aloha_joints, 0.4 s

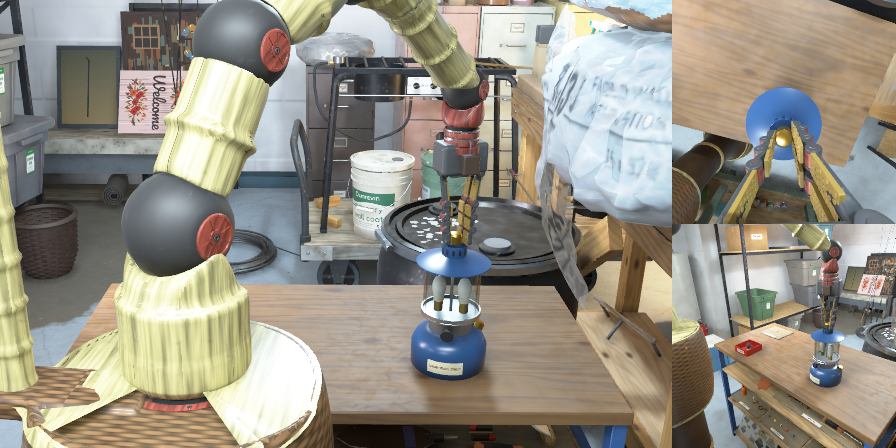R joints 32 30 26 71 0 52 124, 612 -361 282, 0 -1 -100, 41 -91 1, 23. Torso joints 415. Camera -780 -264 810, 93 9 -35, 10 -100 1
[0.554, 0.531, 0.448, 1.239, -0.005, 0.915, 2.169, 0.18, 0.415]

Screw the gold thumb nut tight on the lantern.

[0.553, 0.540, 0.445, 1.231, -0.003, 0.922, 2.890, 0.12, 0.415]
